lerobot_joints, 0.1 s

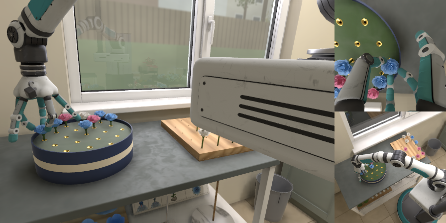R joints -28 63 61 0 56 3, 668 328 133, 0 0 -100, 91 42 0, 38, tips 0 -27 146, 89 -29 145, 16 22 146, -16 22 146, -100 -33 140. Torso joints 767. Base. Camera 8 370 347, 76 -59 -28, -61 -79 3
{"j1.pos": -28.3, "j2.pos": 62.8, "j3.pos": 61.3, "j4.pos": 0.1, "j5.pos": 55.9, "j6.pos": 3.4, "grip.pos": 24, "thumb_x.pos": 0.0, "thumb_y.pos": -26.6, "thumb_z.pos": 146.2, "index_x.pos": 89.4, "index_y.pos": -28.7, "index_z.pos": 144.9, "middle_x.pos": 16.1, "middle_y.pos": 21.6, "middle_z.pos": 146.3, "ring_x.pos": -16.1, "ring_y.pos": 22.2, "ring_z.pos": 145.8, "little_x.pos": -99.7, "little_y.pos": -32.6, "little_z.pos": 140.1, "t1.pos": 766.6, "forward.pos": 0.0, "left.pos": 0.0, "turn_left.pos": 0.0}

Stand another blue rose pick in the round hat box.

{"j1.pos": -28.3, "j2.pos": 62.8, "j3.pos": 61.3, "j4.pos": 0.1, "j5.pos": 55.8, "j6.pos": 3.4, "grip.pos": 15, "thumb_x.pos": 0.0, "thumb_y.pos": -25.5, "thumb_z.pos": 145.7, "index_x.pos": 89.6, "index_y.pos": -28.8, "index_z.pos": 144.7, "middle_x.pos": 15.8, "middle_y.pos": 20.1, "middle_z.pos": 146.2, "ring_x.pos": -16.1, "ring_y.pos": 21.3, "ring_z.pos": 145.9, "little_x.pos": -100.5, "little_y.pos": -32.6, "little_z.pos": 139.8, "t1.pos": 766.5, "forward.pos": 0.0, "left.pos": 0.0, "turn_left.pos": 0.0}
